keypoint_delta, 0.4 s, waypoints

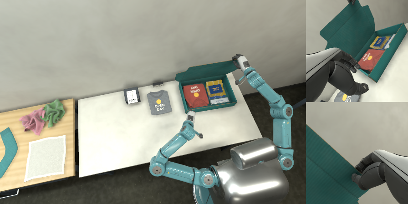R 490 972 739, -13 75 65, -15 -66 74, 0, tips 17 49 119, 21 61 123, 4 60 125. L 196 1141 408, 6 97 25, -24 26 -94, 44, tips 15 -18 125, 21 -77 125, 4 -76 126. Base. Camera 1344, -5 90 42, 100 5 0

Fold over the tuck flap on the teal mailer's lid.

R501502499500501499500501499t500503500i500496499m501493497 L500500500499501496501499504t500500500i500500500m500500500 B500500500
